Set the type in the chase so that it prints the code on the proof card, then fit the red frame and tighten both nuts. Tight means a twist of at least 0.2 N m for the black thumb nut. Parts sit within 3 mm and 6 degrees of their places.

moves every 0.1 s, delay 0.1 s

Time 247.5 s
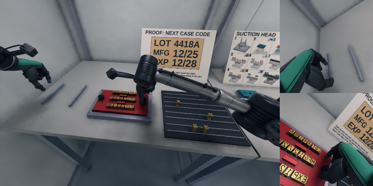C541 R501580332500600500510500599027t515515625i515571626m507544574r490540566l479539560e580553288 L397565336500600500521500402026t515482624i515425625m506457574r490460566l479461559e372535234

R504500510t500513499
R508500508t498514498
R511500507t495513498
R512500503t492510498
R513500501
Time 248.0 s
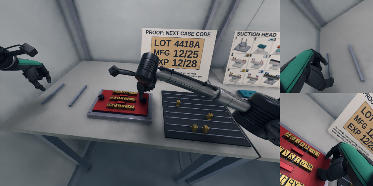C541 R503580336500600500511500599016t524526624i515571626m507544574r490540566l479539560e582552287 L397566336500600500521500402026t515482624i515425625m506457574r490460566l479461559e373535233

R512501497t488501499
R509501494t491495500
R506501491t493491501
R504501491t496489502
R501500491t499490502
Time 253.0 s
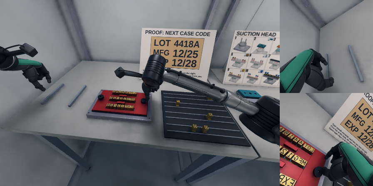C541 R507580333500600500511500599017t508526624i515571626m507544574r490540566l479539560e585553285 L397565336500600500521500402026t515482624i515425625m506457574r490460566l479461559e372535233

R497501492t504493501
R495501494t505497500
R492501496t505499500
R492500497t504501500
R494499493t503502499i499499499
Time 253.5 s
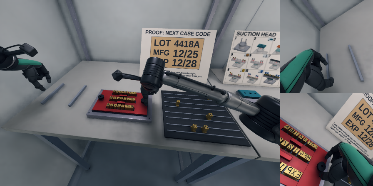C541 R505580330500600500511500599026t513516625i515571626m507544574r490540566l479539560e583553286 L397565336500600500521500402026t515482624i515425625m506457574r490460566l479461559e372535233

R497498489t502506499i500495499
R499498491t501511498i501492498m500500498r500500498l500500498
Rt501514498i502488498m500500497r500500497l500500497
R500499500t500498501i500502501m500500501r500500501l500500501
Rt499496501i499505501r500500502l500500502
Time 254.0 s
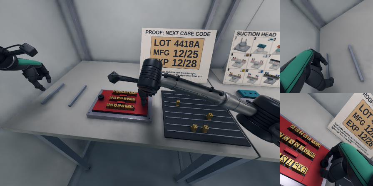C541 R504580327500600500511500599012t516528623i516566625m507544572r490540564l479539558e583553286 L397565336500600500521500402026t515482624i515425625m506457574r490460566l479461559e372535233

Rt499495501i499506500
R501500504i500503500
R501501508
R498501510i500499500
R494500509t500501500
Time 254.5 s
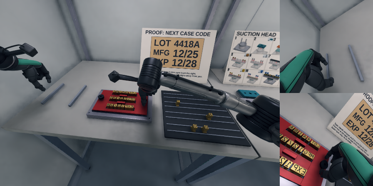C541 R504580329500600500511500599022t515521625i515572625m507544574r490540566l479539560e582553286 L397565336500600500521500402026t515482624i515425625m506457574r490460566l479461559e372535233

R493500508
R494500507t502506499
R496500509t502508499
R499500510t502510499
R502499510t500511499
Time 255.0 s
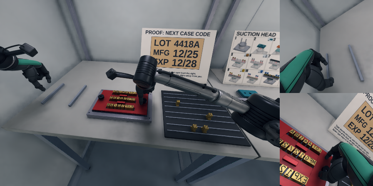C541 R501580333500600500510500599026t516517625i515571625m507544574r490540566l479539560e579553288 L397565336500600500521500402026t515482624i515425625m506457574r490460566l479461559e372535234

R505499509t498512498
R508500507
R510500505t495508498
R512501502t493504499
R512501499t492499500
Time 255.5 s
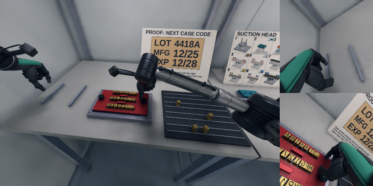C541 R503580336500600500511500599012t520531623i515571625m507544574r490540566l479539560e581553287 L397565336500600500521500402026t515482624i515425625m506457574r490460566l479461559e373535233

R511501496t492495501
R508502493t493491502
R505502491t494489502
R503502490t496487503
R500501490t499486503e504498499
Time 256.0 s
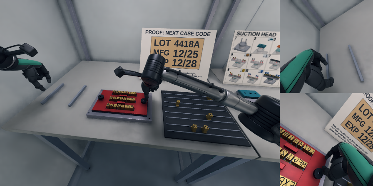C541 R507580334500600500511500599011t510532622i515571625m507544574r490540566l479539560e585553285 L397565336500600500521500402026t515482624i515425625m506457574r490460566l479461559e372535233

R498501490t501487502
R496500491t504490501
R494500491t506493501
R492500494t507496500
R492500497t505500500
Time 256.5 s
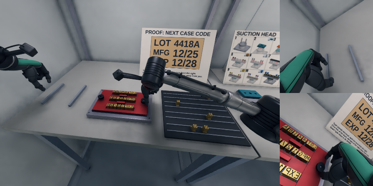C541 R506580330500600500511500599026t512517625i515571625m507544574r490540566l479539560e584553286 L397565336500600500521500402026t515482624i515425625m506457574r490460566l479461559e372535233

R492499501t504502500
R492499503t503503500
R492499504t501504500
R494500506t501506499
R497500508t499506499
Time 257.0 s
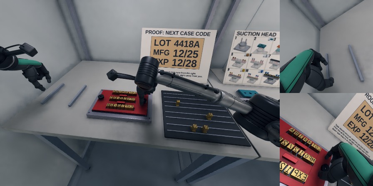C541 R501580331500600500511500599024t517518625i515571625m507544574r490540566l479539560e580553287 L397565336500600500521500402026t515482624i515425625m506457574r490460566l479461559e372535233

R500500509t499506499
R503500509t498507499
R505500509t498509499
R508500508t496509499
R510500507t494509499
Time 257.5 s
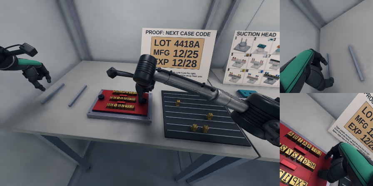C541 R501580335500600500511500599022t520520625i515571625m507544574r490540566l479539560e580553288 L397565336500600500521500402026t515482624i515425625m506457574r490460566l479461559e373535233

R512500504t492508499
R513500500t490505499
R511501496t489499499
R509501494t490494500
R506502492t493491501
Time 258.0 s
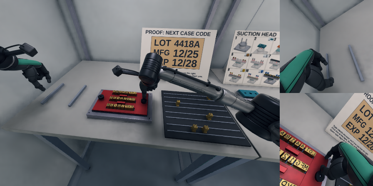C542 R506580336500600500511500599008t514534622i515571625m507544574r490540566l479539560e583553286 L397565336500600500521500402026t515482624i515425625m506457574r490460566l479461559e372535233

R505502491t496489502
R502502491t498488502
R499501490t500488502
R496500491t502490501
R494500492t504494501
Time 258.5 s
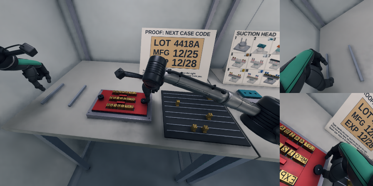C541 R507580332500600500511500599022t508521624i515571625m507544574r490540566l479539560e585553285 L397565336500600500521500402026t515482624i515425625m506457574r490460566l479461559e372535233

R492500495t506497501
R491501497t507500501
R492500500t505503500e493497504
R492500502t505505500
R492500504t505507500
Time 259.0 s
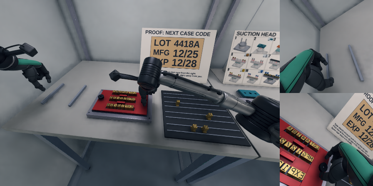C541 R503580330500600500511500599026t514516625i515571625m507544574r490540566l479539560e581553287 L397565336500600500521500402026t515482624i515425625m506457574r490460566l479461559e372535234

R494500506t503507499
R497500507t502508499
R500500508t502509499
R503500509t500509499
R505499509t499510499
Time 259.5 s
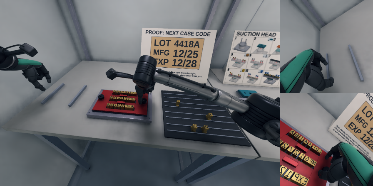C541 R501580333500600500510500599024t519518625i515570625m507544574r490540566l479539560e580553288 L397565336500600500521500402026t515482624i515425625m506457574r490460566l479461559e372535234

R507500508t497510498
R509500506t495509498
R511500504t493507499
R513500501t491503500
R513501498t490499500
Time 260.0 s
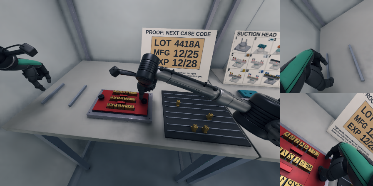C541 R504580336500600500511500599011t522532623i515571625m507544574r490540566l479539560e582553287 L397565336500600500521500402026t515482624i515425625m506457574r490460566l479461559e373535233

R511502495t489494501
R508502492t491490501
R505501490t494488502
R501500489t497487502
R498500489t500488502
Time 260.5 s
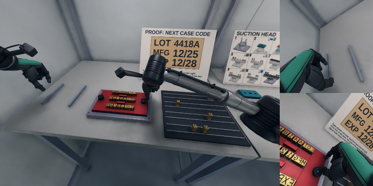C541 R508580333500600500511500599014t509528623i515571625m507544574r490540566l479539560e585553285 L397565336500600500521500402026t515482624i515425625m506457574r490460566l479461559e372535233

R495500492t502492501
R493500494t505499500
R492500496t506503500
R492499496t506504500
R494499494t505504500
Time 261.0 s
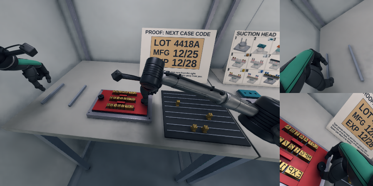C541 R505580330500600500511500599023t512519624i515571625m507544574r490540566l479539560e583554286 L397565336500600500521500402026t515482624i515425625m506457574r490460566l479461559e372535233

R496499492t506505500e499497501
R498499494t503504500
Rt500501500
Rt498499500
hold
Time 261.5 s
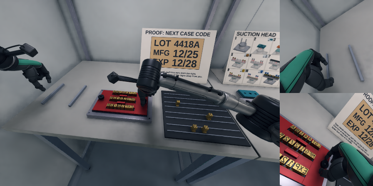C541 R503580327500600500511500599019t516523624i515571625m507544574r490540566l479539560e582553286 L397566336500600500521500402026t515482624i515425625m506457574r490460566l479461559e372535233

R500500500
R501501502
R502501504
R502501505
R500501505
R497501505
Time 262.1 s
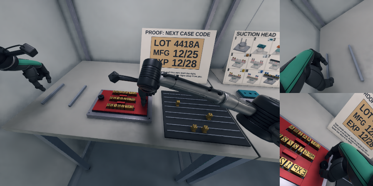C541 R504581329500600500511500599021t515522625i515571625m507544574r490540566l479539560e583553286 L397565336500600500521500402026t515482624i515425625m506457574r490460566l479461559e372535233

R496501506
R496501506t501504499
R496501506
R496500506t503508499
R497500507t503510499
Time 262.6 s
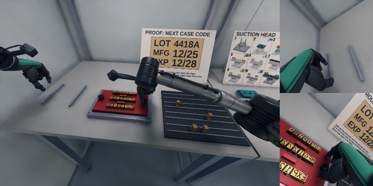C541 R502581331500600500510500599026t513516625i515570625m507544574r490540566l479539560e580553287 L397565336500600500521500402026t515482624i515425625m506457574r490460566l479461559e372535234

R499501508t502512499
R500501509t501513499
R503502508t499513499
R505502508t497513498i499501501
R507502507t496511498
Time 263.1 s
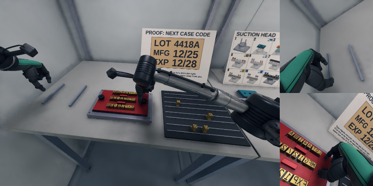C541 R501581334500600500510500599021t520521625i515570625m507544574r490540566l479539560e580553288 L397566336500600500521500402026t515482624i515425625m506457574r490460566l479461559e373535234

R500500499500500500500t494510498i500501500
Rt493504499
Rt492499500
Rt494495501i500501500
Rt493492501
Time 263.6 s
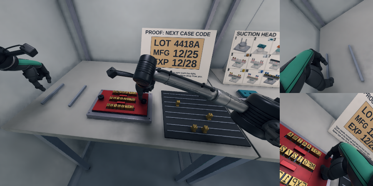C541 R501580334499600500511500599009t517534623i515571625m507544574r490540566l479539560e579553287 L397566336500600500521500402026t515482624i515425625m506457574r490460566l479461559e372535233

Rt493490501i500499500
R502499498t493488501
R501495498t493487501
R502492497500495500500t493485502
R503491495500488500500t492484502
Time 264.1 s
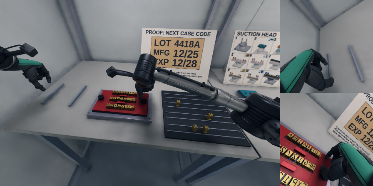C542 R501579334499600500509500600013t517529623i515570625m507544574r490540566l479539560e580553287 L397566336500600500521500402026t515482624i515425625m506457574r490460566l479461559e373535233

R506493488500482500500t491485501
R510497478500479500500t489487500
R512500479500472500500
R507501487500460500500t501503500e533497481
R502499496500451500500t506508500e529494483
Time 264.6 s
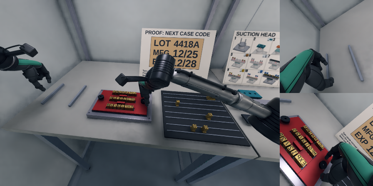C541 R503578327500600500464500593028t508514624i515570625m507544574r490540566l479539560e592552281 L397565336500600500521500402026t515482624i515425625m506457574r490460566l479461559e372535234

R500499500500447500500t506508500
R500499501500446501500t504505500
R501498501500446501500
R501500501500454501500
R500505500500466502500
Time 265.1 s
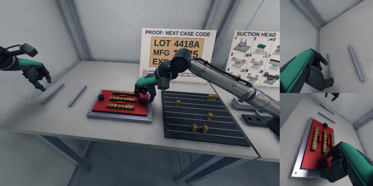C541 R504578327501600500405500530020t515522624i515570625m507544574r490540566l479539560e596552279 L397565336500600500521500402026t515482624i515425625m506457574r490460566l479461559e372535233

R500508500500475501500
R501507500500479500500
R500504500500484500500
hold
Ri500501500
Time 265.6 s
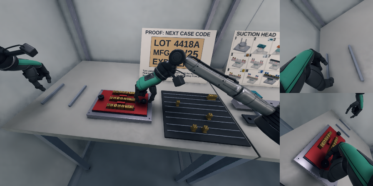C541 R504581327499600500400499497020t515522624i515570625m507544574r490540566l479539560e592554281 L397565336500600500521500402026t515482624i515425625m506457574r490460566l479461559e372535233

R500501499500500500500i500501500
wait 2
R500501501t500505500i500496500
R499500502
R498500502t500505500
Rt500504500i500496500
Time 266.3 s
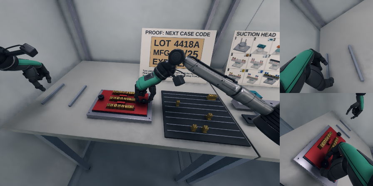C541 R504581327499600500400499497014t515527624i515567625m507544574r490540566l479539560e592554281 L397565336500600500521500402026t515482624i515425625m506457574r490460566l479461559e372535233

R500500501500507500500t500499500i500496500
R500500500500519500500i500496500
R501500500500528500500t500507498i500495499
R501500500499532500500t502521494i503483494m500500497r500500497l500500498
R501500501499533500500t503532488i505472488e511494494
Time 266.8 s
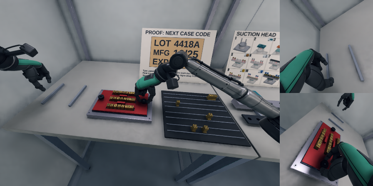C541 R504581327499600500405499531010t515529624i516564625m507544574r490540566l479539559e596553278 L397565336500600500521500402026t515482624i515425625m506457574r490460566l479461559e372535234

R500500501500533500500t504531488i505471487m500500497r500500497l501500497
R500500501500533499500t503522493i503479492m500500497r500500497l501501497
R501500501500533499500t503515496i502487496m500500497r500500497
R500500501500533500500m500500497r500500497l500500498
R500500501500532500500m500500497r500500497l500500498
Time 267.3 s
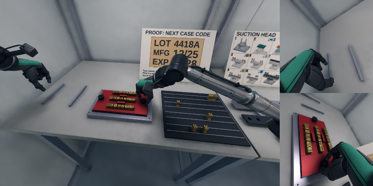C541 R504581328499600500442500581010t515529624i516563625m507544568r490540560l479540555e597552278 L397565336500600500521500402026t515482624i515425625m506457574r490460566l479461559e372535234

R500500501500532500500t502517495i502485495m500500497l500500498
R500500501500533500500t502521493i502482493m500500497r500501497l500501498
R500500501500533500500t503525491i503479491m500500497l500501498
R500500501500533499500t504528490i504476490m500500497l500501498
R500500501500533499500t504531487i505474488m500501498r499501499e474499514
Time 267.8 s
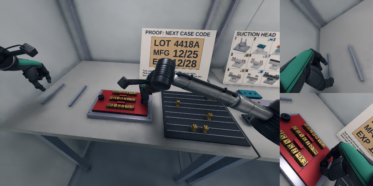C541 R504581328499600500490500599010t515529624i516562625m507544564r491541557l478541552e588554283 L397565336500600500521500402026t515482624i515425625m506457574r490460566l479461559e372535234

R500500501500533499500t505534485i505471486l500501499
R500500501499532500500r499501499e473495513
R500500500499532500500t507534485r500502499e475485514
R500500500499533499500e477474515
R500500501499533499500e478460515
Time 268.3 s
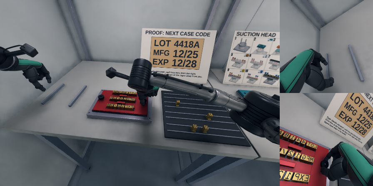C541 R504581328499600500546501589010t514529624i515562624m507545563r490543556l478542551e575549290 L397566336500600500521500402026t515482624i515425625m506457574r490460566l479461559e372535233

R500500501499533499500e478451513
R500499500500533499500e478451509
R500500500499533500500e475458506
R500500500499533500500e475466503
R500500500499533500500e476472501
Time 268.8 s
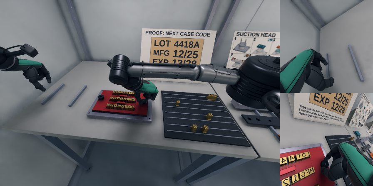C541 R504581328499600501587500550009t513529624i515562624m507545563r490543556l478542551e564527294 L397566336500600500521500402026t515482624i515425625m506457574r490460566l479461559e372535234

R500500500499533500500e476478500
R500500499499526500500e483485499
R500500499499514500500
Rt510534486
hold
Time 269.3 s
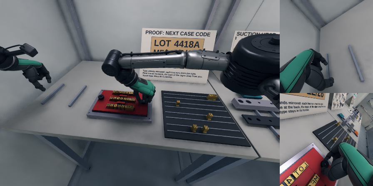C541 R504581328500600500599500517009t513529624i515562624m507545563r490543556l478542551e557521294 L397566336500600500521500402026t515482624i515425625m506457574r490460566l479461559e372535233

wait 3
R499501500
hold
Rt508534485i505472487
hold
hold
Rt504518495i501484495
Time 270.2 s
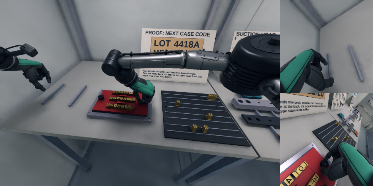C541 R504581327500600500599500517009t515530624i517563625m507545563r490543556l478542551e556521294 L397566336500600500521500402026t515482624i515425625m506457574r490460566l479461559e372535234

Rt499500500i499500500
Rt500499500i499501500
Rt500498500
Rt501498500i500501500
Rt501497500i500502500
Rt501493500i499506500m500499504r500498504l501498502
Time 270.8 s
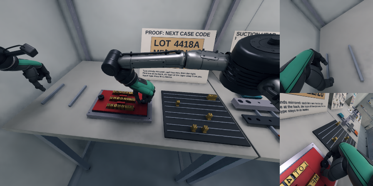C541 R504581328500600500599500517014t514527624i516566625m507545563r490543556l478542551e556521294 L397566336500600500521500402026t515482624i515425625m506457574r490460566l479461559e372535234

Rt502493500i499507500m500499506r500499503l500499503
Ri499504500m499500506r500498507l501498506
Rt502496501i499500500m499500506r500500504l500499504
R499500500t501497501i500499500m500499505r500500504
R498500500m500500502r500500502l500500502e498495499
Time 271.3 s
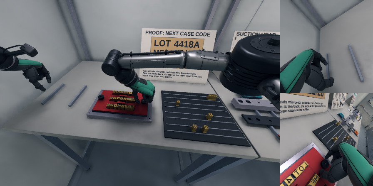C541 R504581328500600500599500517021t515522624i515572625m506544572r490541563l478540557e556521294 L397566336500600500521500402026t515482624i515425625m506457574r490460566l479461559e372535234

R498500500500489500500m500500502r500500502e501480496
R499500500500469500500m500500502e511470493
R501500500500454500500t500499500r500499501l500500501
R501501499500448500500r500499501e534482491
R501501499500447500500t498501500r500499501
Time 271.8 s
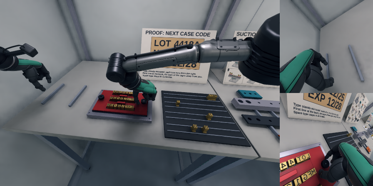C541 R503581328499600500576501566023t517521624i514575625m506543574r490541565l478540559e564511291 L397566336500600500521500402026t515482624i515425625m506457574r490460566l479461559e372535234

R499500499500447500500t499509499i502489499m500500498r500500499l501500500
R497500500501447500500t499517497i504478496m500500497r500500497l501500498
R494501502501446501500t500525493i505468492m500500497
R489500502500445502500t501518494i505472492m500500497r500500497l501500497
R484500500499443503500t499488502i501497500m500500502r500500502l500500502e540511482
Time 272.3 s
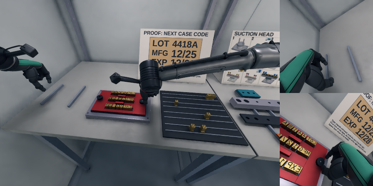C541 R506581329502600500497500600000t516542619i514569625m507543571r490540562l479540557e586512284 L396565336499600500521500402026t515482624i515425625m506457574r490460566l479461559e370535234

R479500496499443503500t499477505i501502500m500500502r500500502l500500502e531509484
R488500496500448501500t505473506i499512503
R497500498500453501500t507485502i500508501m500500502r500500502l500500501
R502501501500456502500t502498500i500506501
R503501502500458502500t500506500
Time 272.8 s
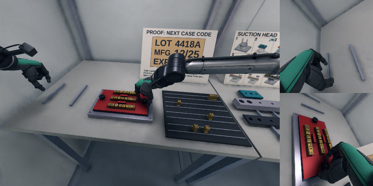C541 R503580327501600500420500560028t516515625i515572625m507543574r490540566l479539559e598517278 L397565336500600500521500402026t515482624i515425625m506457574r490460566l479461559e372535234

R501501501500470501500t499508499
R499501500499486501500
Ri500499500
Ri500499500
hold
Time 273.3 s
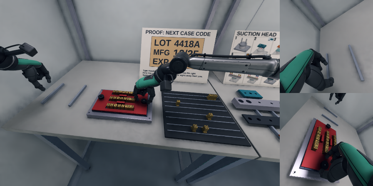C541 R503580327499600500407499536021t515523624i515574626m507543574r490540566l479539559e599521279 L397565336500600500521500402026t515482624i515425625m506457574r490460566l479461559e372535233

R502501500t500503500i500494500
R503501501
R503501500t500504500i500493499
R502501500t499503500i500493499
R501501500500509499500t499503500i500494500
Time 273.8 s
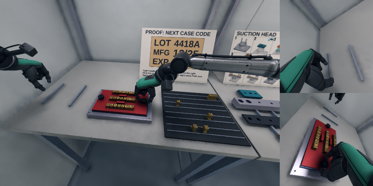C541 R504580327499600500407499537014t515527624i515567625m507543574r490540566l479539559e600521278 L397565336500600500521500402026t515482624i515425625m506457574r490460566l479461559e372535233

R501500500500522499500t500503500
R501500500499531499500t500502500i500498500
R501501501499534500500t502515496i503486495m500500498r500500498l500500499
R500501501500534500500t503526490i505473489m500500497r500500497l500500497
R501501500500534500500t504532486i505469485m500500497l501500497
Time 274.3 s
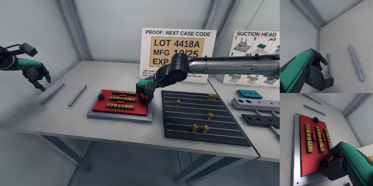C541 R504580327499600500435500576009t514530624i518564625m507543573r490540564l478540558e598516278 L397565336500600500521500402026t515482624i515425625m506457574r490460566l479461559e372535233

R501501500500534499500m500500497r500500497
R500501501500533499500t508531487i501469485m500500497r500500497l501501498e481492511
R501501501500534499500t512531487m500500497l500500498
R503501501500534499500t514532486i502470486m500500497r500500497l500500498
R503501501500534499500t515532486m500500497l500500498e473493513
